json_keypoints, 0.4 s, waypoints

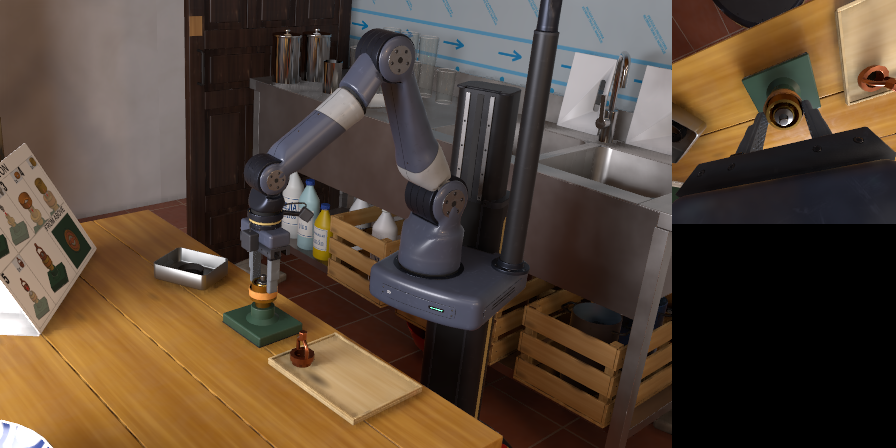R 469 -159 106, 0 0 -100, 30 95 0, 52. Camera 1556 732 786, -77 -52 -36, -57 82 6
{"arm": {"points": [468.9, -159.3, 225.8, 458.8, -193.2, 105.6, 480.1, -124.9, 105.9]}}

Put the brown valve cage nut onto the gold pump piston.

{"arm": {"points": [469.5, -159.5, 229.0, 457.6, -198.6, 108.8, 482.1, -119.8, 109.1]}}
